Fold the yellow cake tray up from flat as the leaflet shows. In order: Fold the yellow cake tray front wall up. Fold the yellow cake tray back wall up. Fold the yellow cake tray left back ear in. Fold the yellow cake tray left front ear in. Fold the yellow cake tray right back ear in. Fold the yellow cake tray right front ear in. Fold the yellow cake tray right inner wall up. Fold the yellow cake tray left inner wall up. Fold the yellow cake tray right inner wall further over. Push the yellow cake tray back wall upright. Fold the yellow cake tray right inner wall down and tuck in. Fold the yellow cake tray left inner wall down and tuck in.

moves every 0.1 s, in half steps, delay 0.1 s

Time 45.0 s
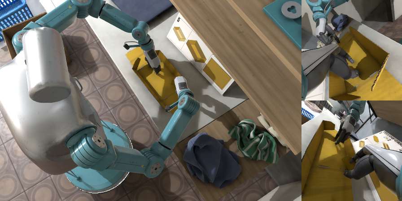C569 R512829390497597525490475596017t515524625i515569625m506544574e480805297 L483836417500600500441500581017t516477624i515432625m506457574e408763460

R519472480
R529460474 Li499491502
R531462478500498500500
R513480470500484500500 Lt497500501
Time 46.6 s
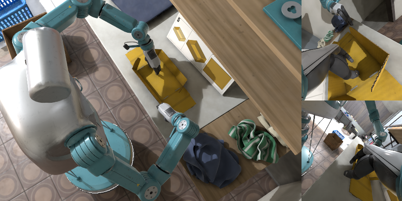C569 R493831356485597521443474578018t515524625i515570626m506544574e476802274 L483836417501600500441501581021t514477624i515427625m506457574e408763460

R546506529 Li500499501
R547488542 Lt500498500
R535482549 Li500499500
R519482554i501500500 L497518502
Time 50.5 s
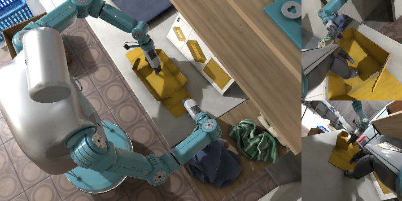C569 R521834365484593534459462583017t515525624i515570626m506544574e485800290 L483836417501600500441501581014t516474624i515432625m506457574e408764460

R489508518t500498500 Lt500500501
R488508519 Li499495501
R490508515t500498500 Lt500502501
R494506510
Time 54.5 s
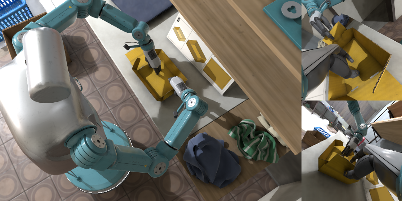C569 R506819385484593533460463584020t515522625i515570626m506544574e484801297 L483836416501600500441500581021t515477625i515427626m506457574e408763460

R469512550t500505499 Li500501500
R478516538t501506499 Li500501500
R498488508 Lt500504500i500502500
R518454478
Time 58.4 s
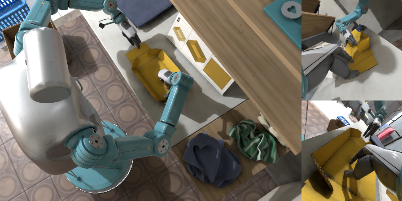C569 R497836396501600500442501581013t516525624i516564624m506544572e487797315 L460830448527593474434538565018t515477624i515431625m506457574e368770470

Ri499507502 L499520503
Rt499497501 L500526500
Ri499508502m500500502 L503522498
L506514494
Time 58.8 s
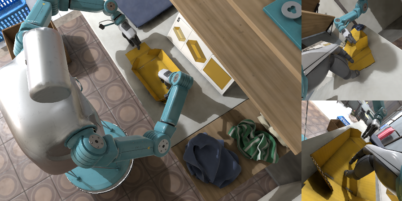C569 R497836397501600500441501581015t516524624i516565624m506543573e487797315 L460834448527593474434538565018t515477624i515431625m506457574e368772470

Ri499508501 L507510489
Rt498498501i498509501 L512510484
Ri498510501 L513508483t500502501
L510506485
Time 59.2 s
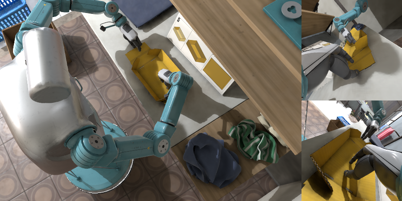C569 R497836397500600500441500581017t516524624i515568625m506543574e487797315 L462834447527593474434538565016t515475624i515431625m506457574e370773469

Rt498498500i499507501
L507502492500500504500
L508488491505500509500
Ri500505501 L513478486512502514500t502497500
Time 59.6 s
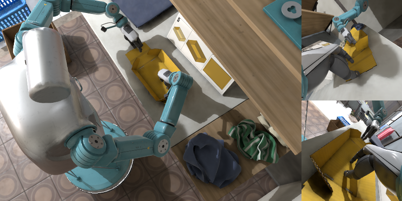C569 R497836397500600500441500581019t515523625i515571625m506543574e487797315 L462834445526593476433536565021t514480625i515431625m506457574e371772470

L517472481521502520500t503494500
Rt498499500 L519476477524500526500t503492499e549442509
L520480475525500527500t503490499e558440504
Ri500504500 L519486473526500526500t504488498
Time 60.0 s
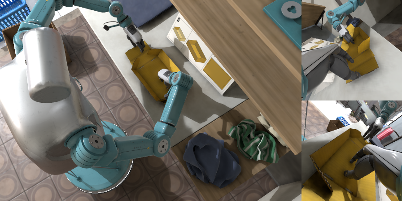C569 R497836397500600501442500581019t516523624i515571626m506543574e486797315 L465829443512599489429517569025t514484625i515431625m506457574e377763472

L521492472526500526500t504487498
L507496492t504486498
L483498523493500495500t504485498
L467506544476500479500t504487498
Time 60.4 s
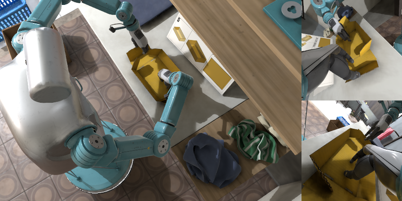C569 R497836397500600500442500581019t516524624i515572625m506543574e487797315 L467826440495600505429493570021t515480625i515431625m506457574e388754471

Ri499502501 L468518546473498472500t501497499
L478524533474498474500t498505501
Ri499502501 L488528519478500478500t498508501
Rt497500500i500502501 L494528510479500480500t498506501
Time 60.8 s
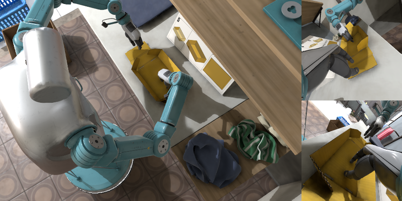C569 R497836397500600500442500581019t515523624i515571625m506543574e487797315 L461829447513598488429518568011t517470623i515431625m506457574e373763472

L497526506480500481500
Ri500502501 L497520506485500486500
L499512503493500492500
Ri500501501
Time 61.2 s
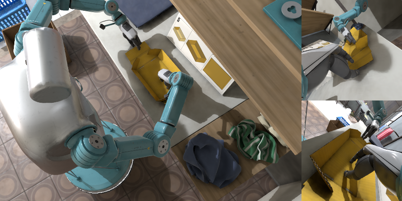C569 R497836397500600501442499581019t515523624i515571626m506543574e486797315 L460833448525594475433535565017t516476624i515431625m506457574e369771470

R501520497497500499500
hold
Rt498501501i500502500 L506502494
L513504483e513498499
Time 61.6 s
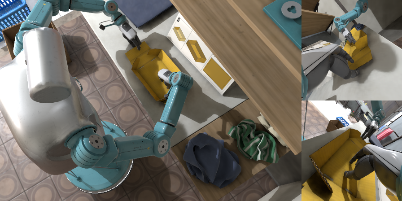C569 R497836397500600501442499581019t514523624i515569626m506543574e486797315 L460834448527593474433537564017t516476624i515431625m506457574e369772470

Rt499501501 L516502479e513496499
L511496487e507496501
L510494490e505498502
Rt500500499i500501500 L513496483e509500500
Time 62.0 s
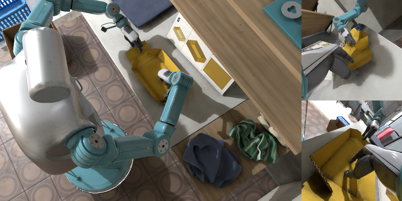C569 R497836397500600500442500581018t514524625i515571626m506543574e486797315 L463833445527593474433537564018t515476624i515431625m506457574e371771470

L518498476e513500499
L521496476
L519484477
Rt500501500 L519462480
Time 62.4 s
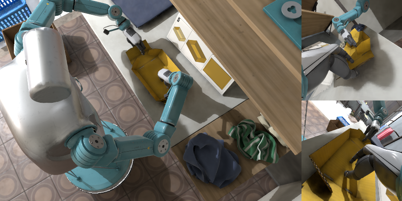C569 R497836397500600501442500581019t514523624i515570625m506543574e486797315 L466832440527593474433537564018t515477624i515431625m506457574e373771470

L520450475
Ri499501500 L526450465
Rt501501500 L533458456
L536466450t500499500e537478500
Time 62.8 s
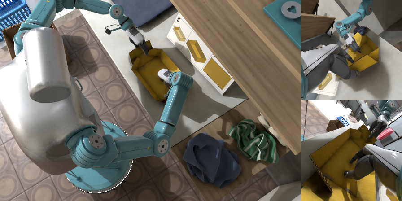C569 R497836397500600501441500581019t514523624i515570625m506543574e486797315 L471822433527593474433537564019t515477624i515431625m506457574e376767471

L537480447t500498500e542482497
Rt502502500 L538494446t500497500e543492491
L535508448e546500488
L532518454t501495499e540506486
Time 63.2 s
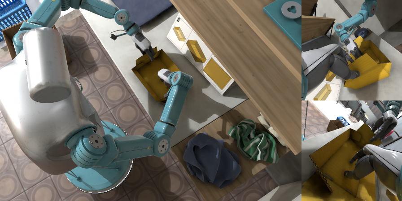C569 R497836397500600501441500581019t514523624i515570625m506543574e486797315 L479818422527593474433537565022t514480625i515430625m506456574e385763470

Rt502502501 L518504478t501495499e519500494
L495472512e488484507
L479442535499500498500t501497500e464468518
Rt502501500i500499500 L473424541t501498500
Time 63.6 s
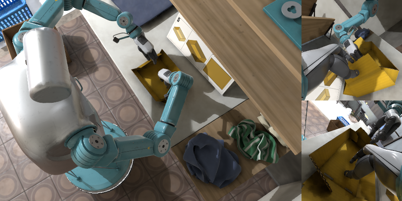C569 R497836397501600500441500581018t514524625i515571625m506543574e486797315 L480816420527593474433537564017t515475624i515430625m506457574e389762469

R500520496 L485436522505498504500t501499500
Rt503501500 L504470491513492515500t501501500
L517500470517488522500t500502500
Ri500499501 L521510468517486522500
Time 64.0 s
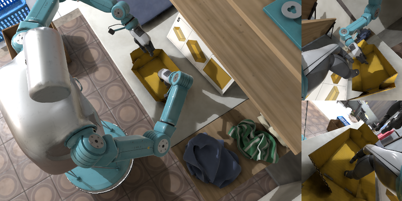C569 R497836397501600500441500581018t515524624i515570625m506543574e487797315 L478805422522596481429529564016t516474624i515430625m506457574e386751472

L517514474517484522500e568420470
L517514481517480522500e564420463
L515514487515480519500e558436460
L514514488512482516500e545454465
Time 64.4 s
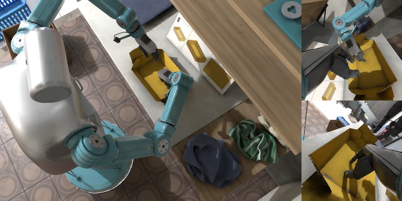C569 R497836397500600501441499581018t515524625i515570626m506543574e487797315 L481808417507600495418509557017t515476624i515430625m506457574e400735466

L508514493508474514500e532476475
L505508497504460507500e513496490
L501502497501452502500e494528510
Ri500500499 L502500499500446500500e491550517
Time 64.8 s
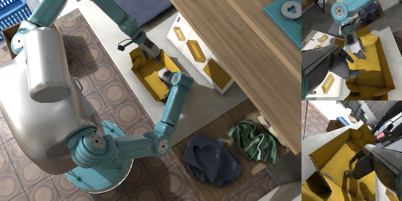C569 R497836397500600501441499581018t515524625i515570626m506543574e486797315 L482810416499600500407499536017t515476624i515430625m506457574e407729461

L504502502500430500500e502556508
L506498503499412498500
Rt503501500 L503498501501404497500
L502502499502404499500e556514461
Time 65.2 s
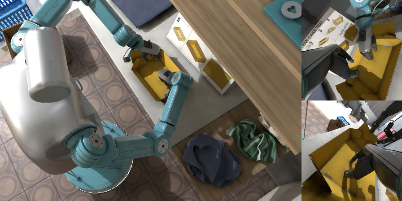C569 R497836397501600500441500581018t515524624i515571625m506543574e486796315 L482810416500600500402500481017t515476624i515430625m506457574e407739462

Ri500499500 L502502499500434500500
L503500501500472500500
hold
Ri500498500
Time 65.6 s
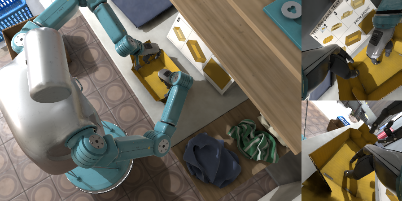C569 R497836397501600500441500581018t515524624i515571625m506543574e487797315 L482810416501600500416500445017t515476624i515430625m506457574e415742457

hold
Rt503501500
Lt500501500i500498500
Ri499498501 Lt500512502i500485500m500500507
Lt498531500i500465496m498480531
Lt498548491i501450487m497442541
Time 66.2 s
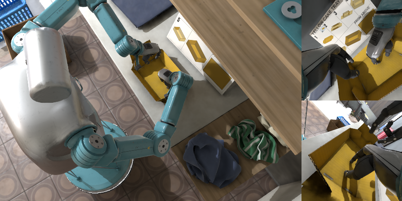C569 R497836397501600501441500581018t515524624i515570625m506543574e487797315 L482810416500600500416500446021t515478625i515427625m506457575e415741457

Ri500499500 Lt499546484i506458485m498418526
Lt499532483i504475487m499434506
Rt501501500 Lt499517488i504487491m501465494
Lt502507493m501486494
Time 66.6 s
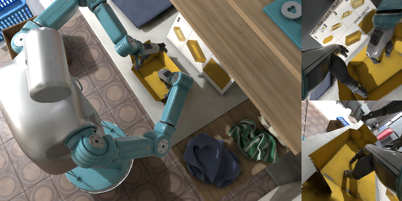C569 R497836397500600501441499581017t516524624i515569626m506543574e486797315 L482810416500600500416500446096t514529613i519377612m503384614e415741457

Ri500500499
Lt502501498i504500502m500505507
Li506492494m500503505
Rt500499500i500499500 Li505491493m500501504
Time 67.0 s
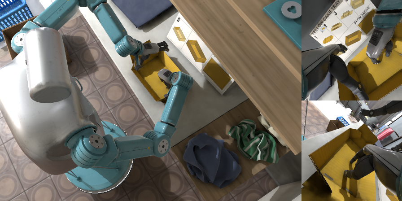C569 R497836397500600501441500581017t516525624i515570625m506543574e486797315 L482810416500600500416500446096t515536606i521370608m504371610e415741457

Li503490492m500495500
Li501494495m500494499
Rt499499501 Li500496497m500495499
Ri501499501 Li500497497m500494499
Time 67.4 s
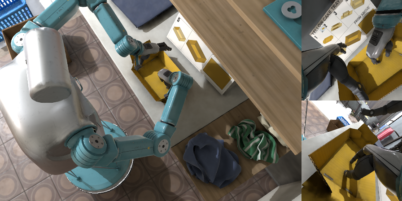C569 R497836397500600501441500581018t516524624i515570625m506543574e486797315 L482810416500600500416500446096t515536606i526360600m504370614e415741457

Lm500495499
Lm500495499
Rt498499500 Lm500494497
Lm500494497
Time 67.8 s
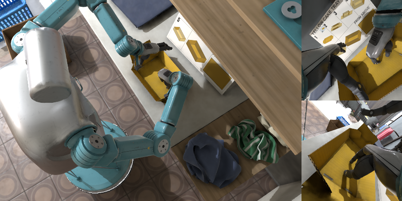C569 R497836397500600501442500581017t516524625i515569626m506543574e486797315 L482810416500600500416500446096t515536606i526357597m504363613e415741457

Lm500494497
Rt497499500 Lm500495498
Ri500501500 L499510498502500499500m500496498
L492532491505500493500m500495497
